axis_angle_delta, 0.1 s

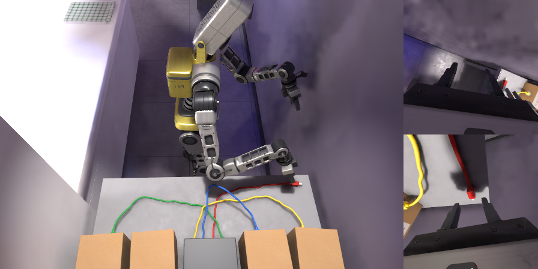R 464 -388 79, 45 -18 -87, 2 98 -19, 50. L 500 -43 180, 41 -24 -88, 19 -92 33, 60. Base. Camera 56 -951 1272, -1 55 -84, 100 3 1

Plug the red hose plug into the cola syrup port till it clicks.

right position: 0.0 0.2 -1.1; rotation: -0.14 0.15 0.98 1.8
base: 0.0 0.0 0.0
